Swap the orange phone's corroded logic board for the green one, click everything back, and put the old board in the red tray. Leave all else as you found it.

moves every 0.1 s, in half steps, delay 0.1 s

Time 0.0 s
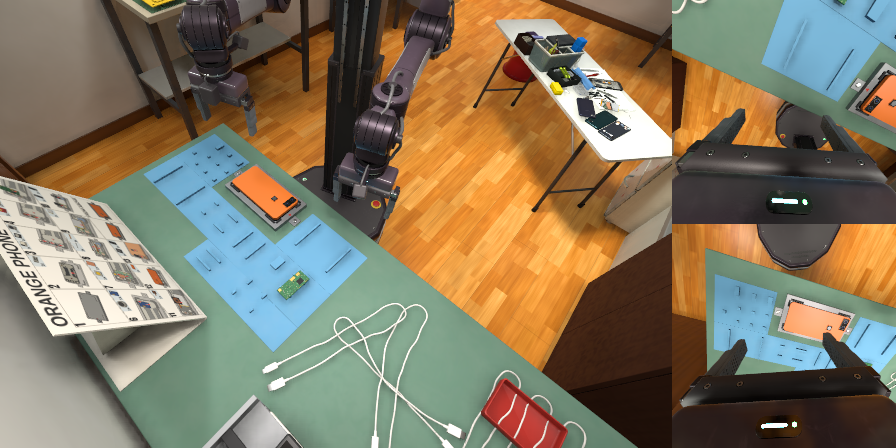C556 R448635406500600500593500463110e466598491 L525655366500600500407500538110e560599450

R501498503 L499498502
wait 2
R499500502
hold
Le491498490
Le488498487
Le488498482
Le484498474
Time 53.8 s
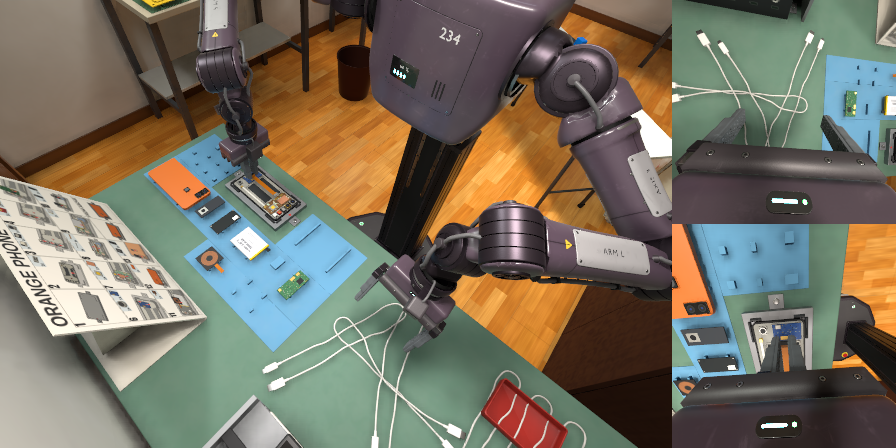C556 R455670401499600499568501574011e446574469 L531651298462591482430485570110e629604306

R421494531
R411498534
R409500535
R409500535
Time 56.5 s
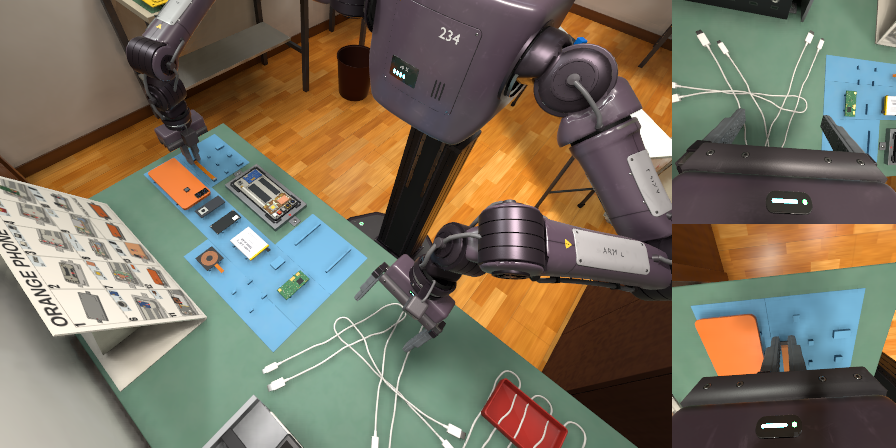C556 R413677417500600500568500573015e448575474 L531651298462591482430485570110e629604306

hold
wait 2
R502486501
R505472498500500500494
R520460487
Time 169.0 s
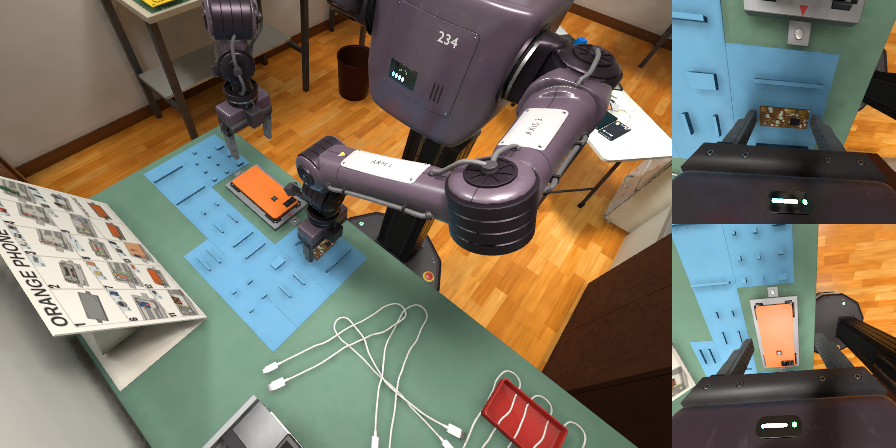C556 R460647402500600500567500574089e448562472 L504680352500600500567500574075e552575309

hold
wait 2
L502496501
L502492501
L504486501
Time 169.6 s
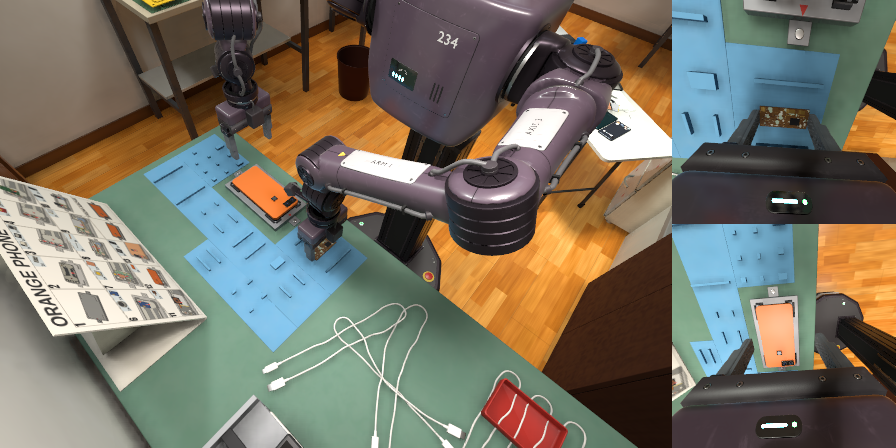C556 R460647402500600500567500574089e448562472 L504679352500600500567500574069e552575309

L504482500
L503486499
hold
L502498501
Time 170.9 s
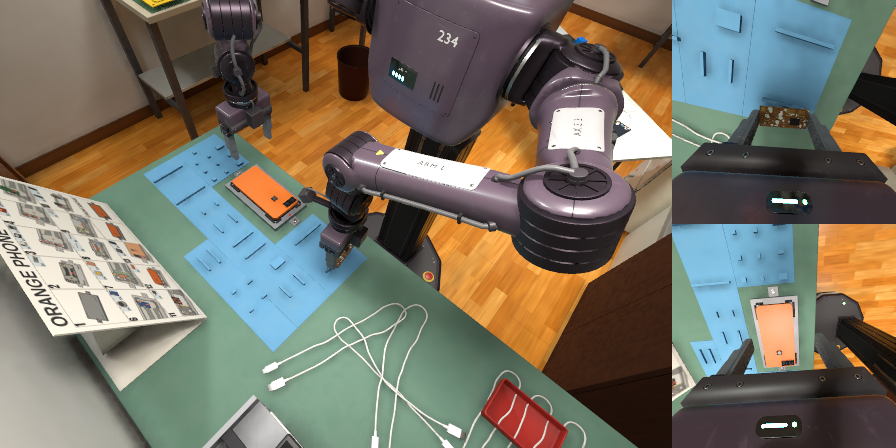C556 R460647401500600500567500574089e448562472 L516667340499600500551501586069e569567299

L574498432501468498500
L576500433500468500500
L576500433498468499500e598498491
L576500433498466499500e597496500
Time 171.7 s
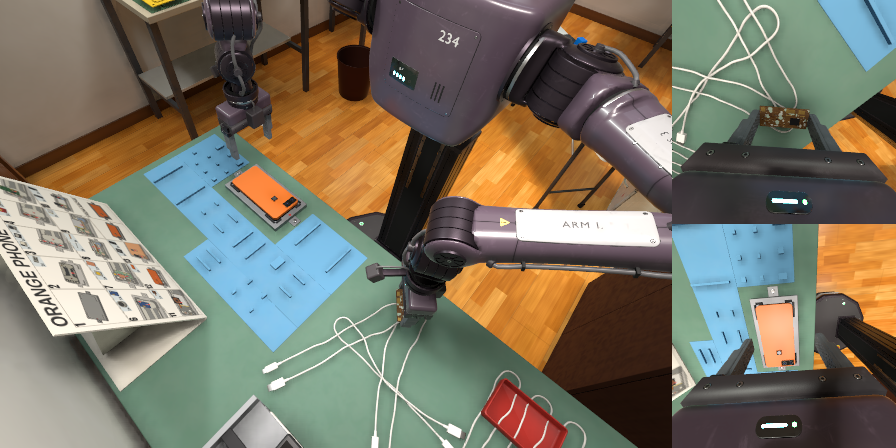C556 R460647401500600500567500574089e448562472 L549666310500600500503500600069e615568294

L573500434499468497500
L576500433499468497500
L573498434500468500500
L573498434500468500500
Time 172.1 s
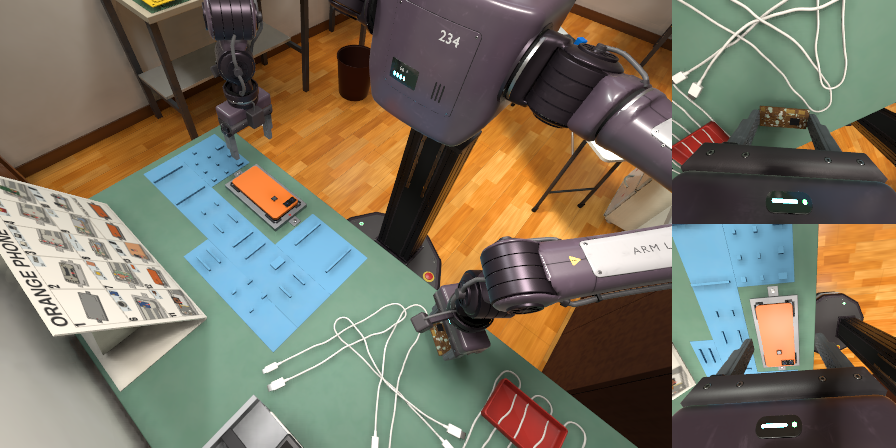C556 R460647401500600500567500574089e448562472 L565666294500600500479500598069e633571301

L574498432498466499500
L573500434498466499500
L573500436498468499500
L573498434498468499500
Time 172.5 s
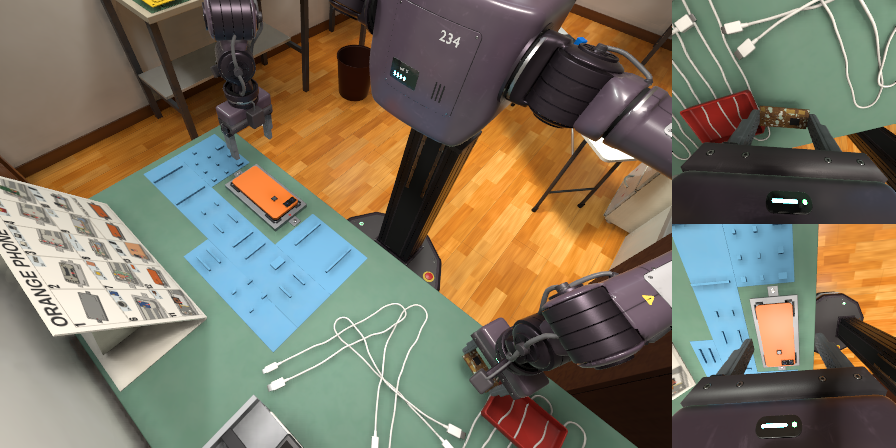C556 R460647401500600500567500574089e448562472 L581667279500600500454500589069e645574308

L573498434500468500500
L566498442500472500500
L556498451498476499500
L536502469498484499500
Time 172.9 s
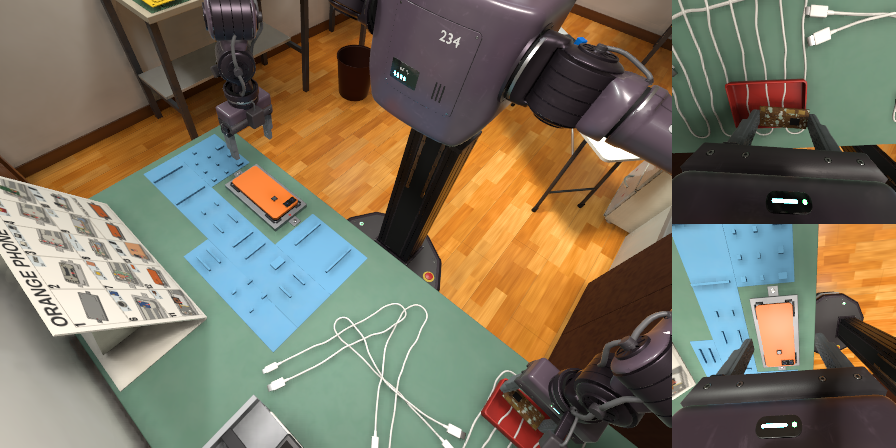C556 R460647401500600500567500574089e448562472 L597667265499600500435499576069e649576312

L515508489498492499500
L504506500
hold
L499498502
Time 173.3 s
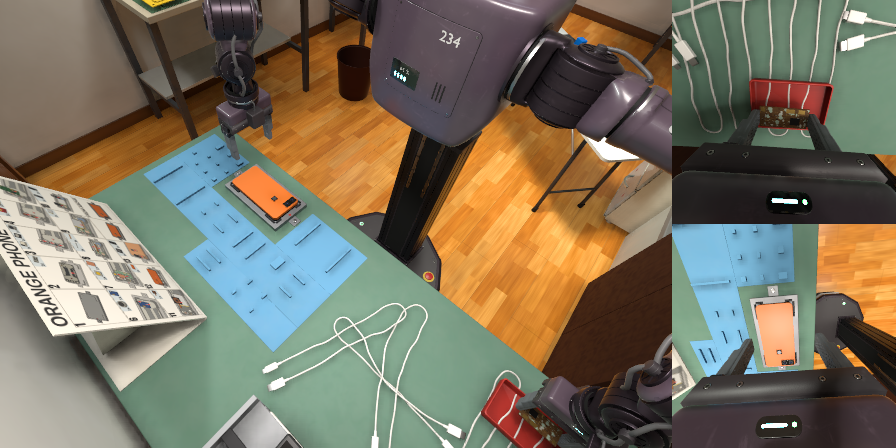C556 R460647401500600500567500574089e448562472 L602668260500600500429500570069e649576312

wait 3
L499498504
L498498506
hold
L499496504
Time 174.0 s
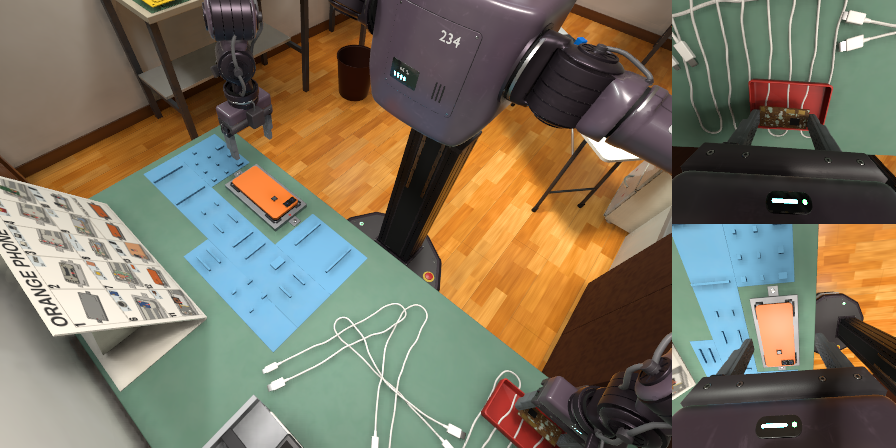C556 R460647401500600500567500574089e448562472 L601668260500600499429500570069e649576312

hold
hold
L493508506500498500500
L488518508500496500500
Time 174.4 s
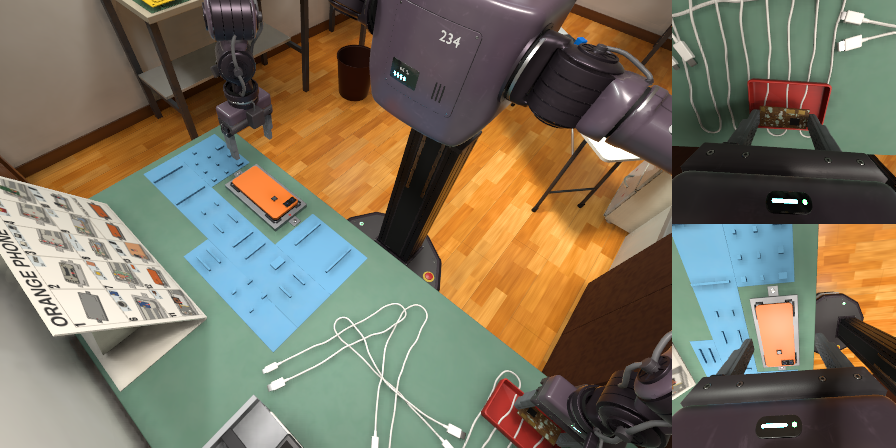C556 R460647401500600500567500574089e448562472 L601668260500600499429500570069e649576312

L491532507500496500500
L497542503
L501536503
L501522503
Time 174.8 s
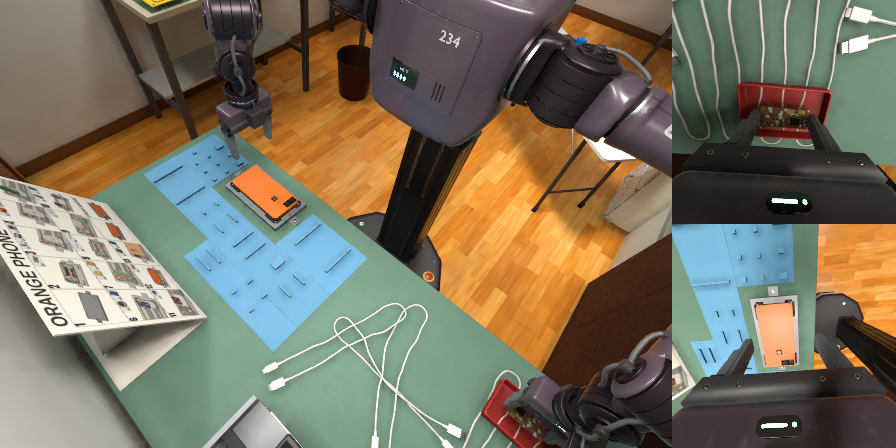C556 R460647401500600500567500574089e448562472 L599675261500600500427500569069e647576310

L499512502
hold
L499500502
hold
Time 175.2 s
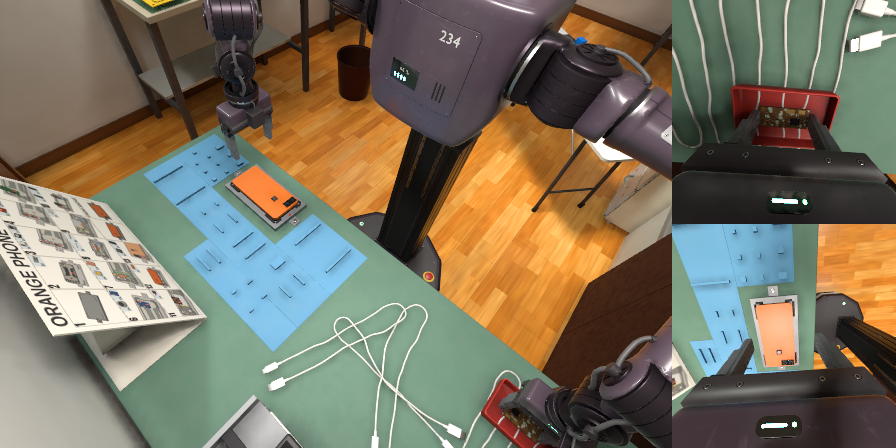C556 R460647401500600500567500574089e448562472 L600679261500600500427500569069e646576309

hold
L501498503
L501498503500500500514
L501498503500500500507
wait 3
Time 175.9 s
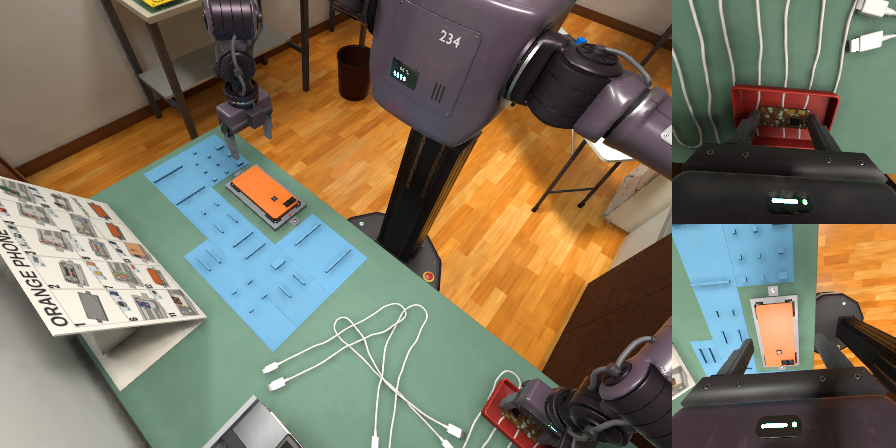C556 R460647401500600500567500574089e448562472 L600679261500600500427500569074e646576309

hold
L499496502
L499488502
L499476502
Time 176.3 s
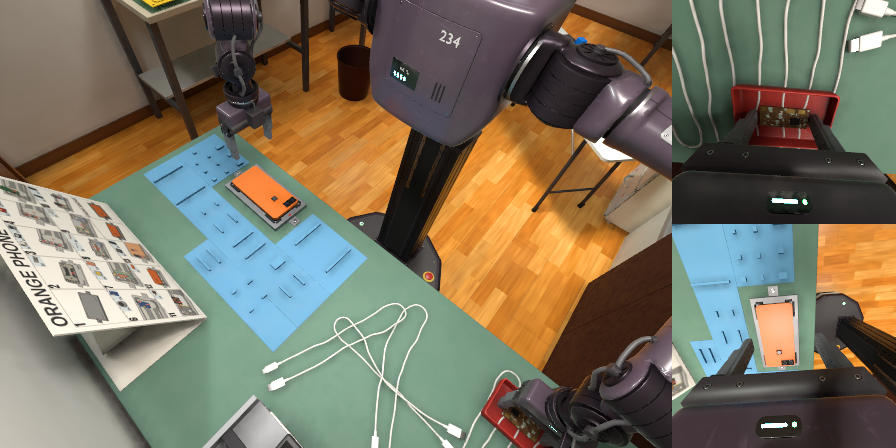C556 R460647401500600500567500574089e448562472 L600679261500600500427500569076e646576309

L500458504
L499442508500500500524
L497430525
L493430538
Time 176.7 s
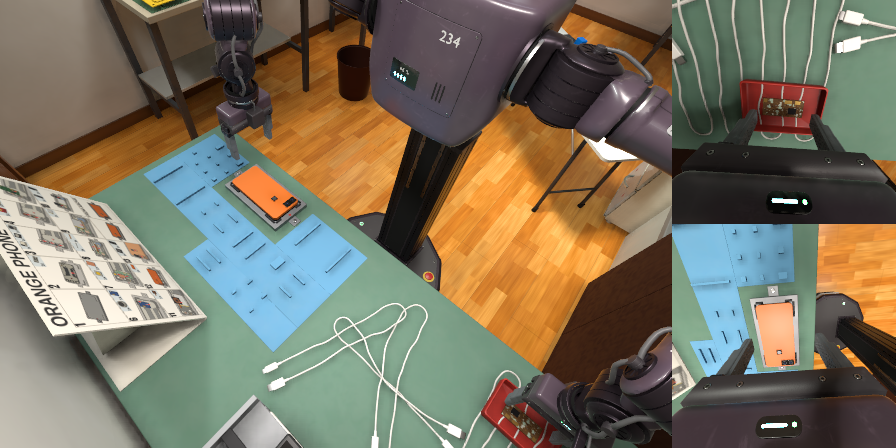C556 R460647401500600500567500574089e448562472 L599668262500600500427500568076e648576311

L496450533
L496474520
L497484514
L497486514
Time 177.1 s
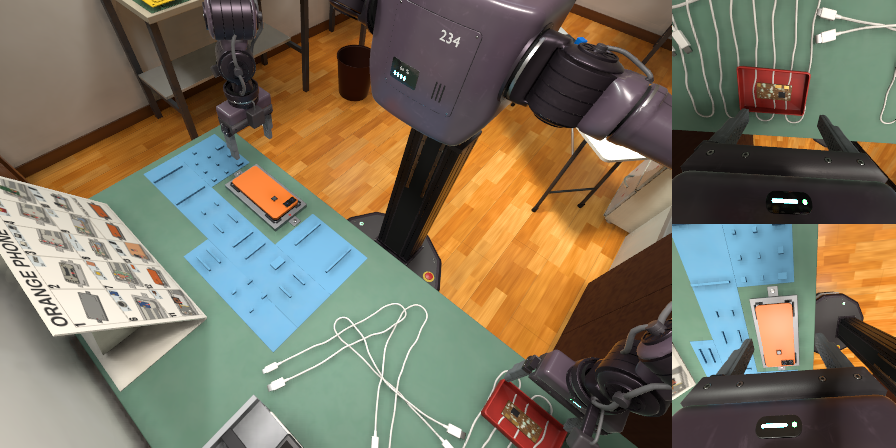C556 R460647401500600500567500574089e448562472 L598659268500600500427500569100e652576315

L498486516
Re501500498 L500484517e500486500
Re501500498 L499484514e498478499
L498486516e498482499
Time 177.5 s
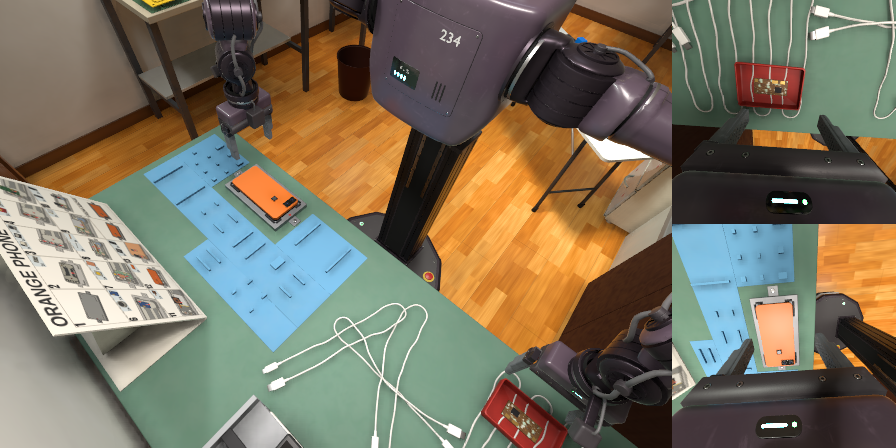C556 R460647401500600500567500574089e448562472 L598656271500600500427500568100e654575316

Re501496496 L496482516e500486500
Re501498496 L497480512e500482500
L500480511e497484501
L500484506e496490499
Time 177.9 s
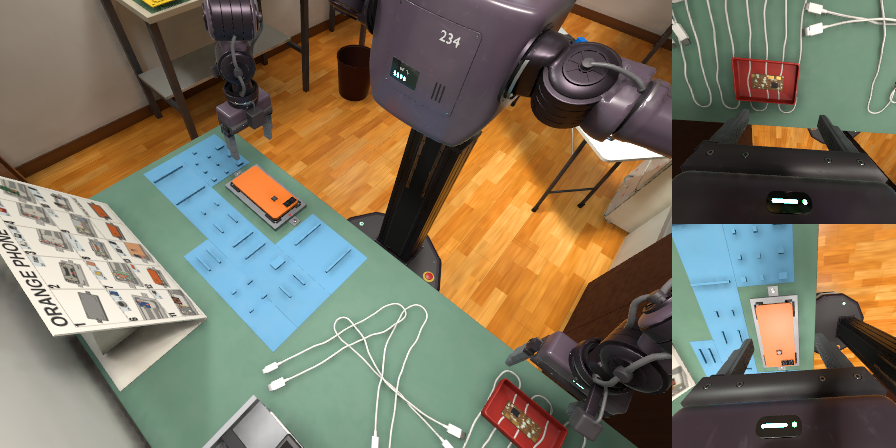C556 R460647401500600500567500574089e448562472 L597653273500600500427500569100e654571317

Le496494499
hold
hold
hold
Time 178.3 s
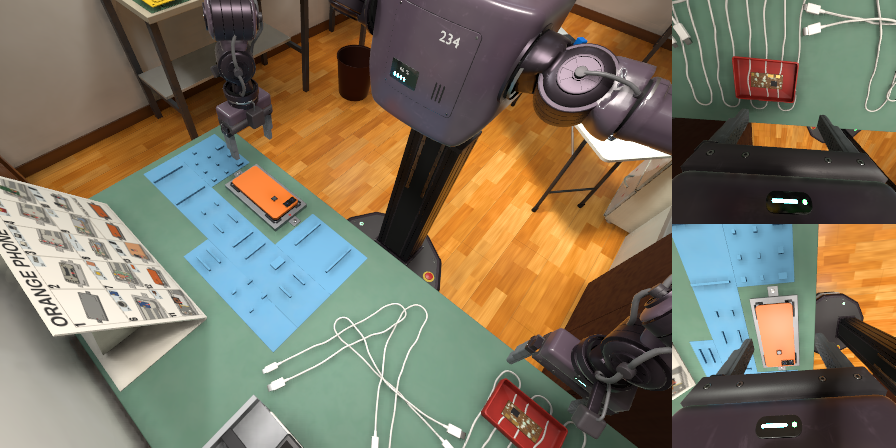C556 R460647401500600500567500574089e448562472 L597651274500600500427500568100e654569317

hold
hold
hold
hold
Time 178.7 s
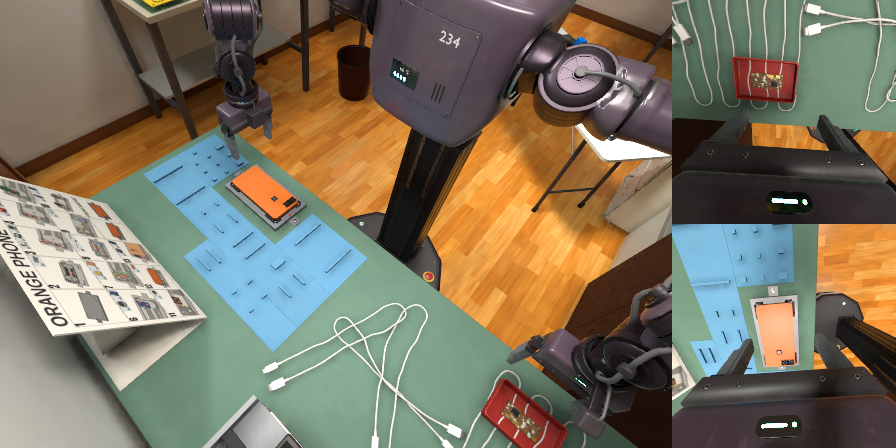C556 R460647401500600500567500574089e448562472 L597651274500600500427500569100e654569317

hold
hold
hold
hold
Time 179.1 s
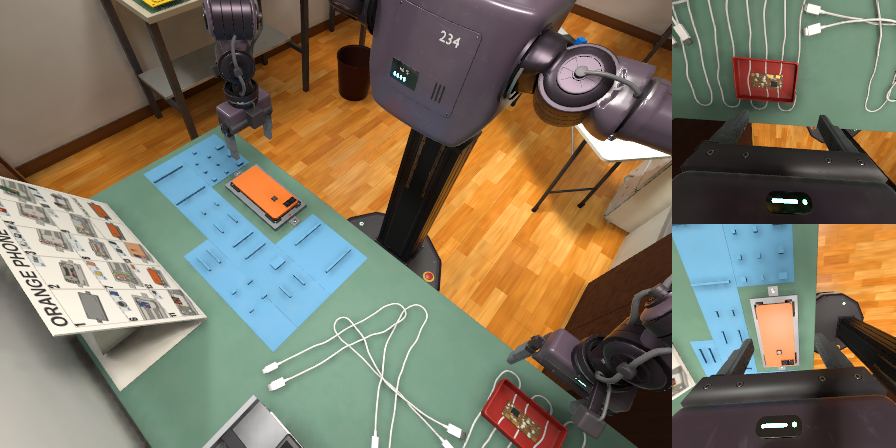C556 R460647401500600500567500574089e448562472 L597651274500600500427500569100e654569317

done
